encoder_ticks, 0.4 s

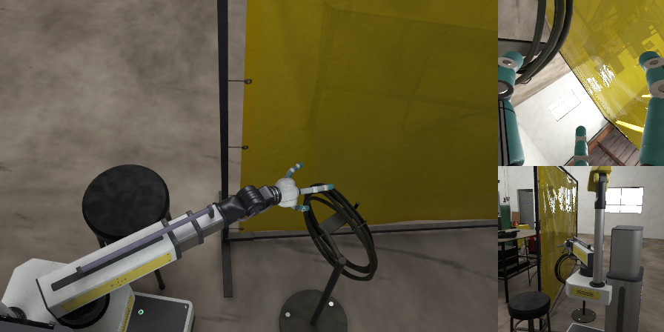R joints 52 54 54 -2 -24 -19, 527 -609 859, 56 -73 -40, 52 -7 85, 142, tips 0 -82 147, 71 41 147, -71 41 147. Torso joints 477. Camera -366 -501 2379, 52 6 -85, 16 -99 3
2636,54,54,2025,1779,1827,142,0,-82,147,71,41,147,-71,41,147,477

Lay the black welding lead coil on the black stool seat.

2636,53,53,2024,1790,1829,142,0,-82,147,71,41,147,-71,41,147,429
